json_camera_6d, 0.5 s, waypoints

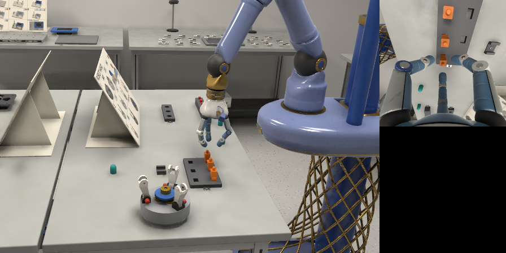R 70 47 1457, -8 93 36, -95 -17 25, 40, tips 0 -28 147, 24 14 146, -24 14 146. Base. Camera 1526, 4 -92 -39
{"arm": {"position": [0.070, 0.047, 1.457], "rotation": [-0.294, 0.324, -0.899, -0.953, -0.174, 0.249], "gripper": 0.040, "thumb": [0.000, -0.028, 0.147], "index": [0.024, 0.014, 0.146], "middle": [-0.024, 0.014, 0.146]}, "base": [0.000, 0.000, 0.000]}

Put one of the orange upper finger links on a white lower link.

{"arm": {"position": [0.057, 0.080, 1.507], "rotation": [-0.384, 0.343, -0.857, -0.922, -0.187, 0.338], "gripper": 0.040, "thumb": [0.000, -0.028, 0.147], "index": [0.024, 0.014, 0.147], "middle": [-0.024, 0.014, 0.147]}, "base": [0.000, 0.000, 0.000]}
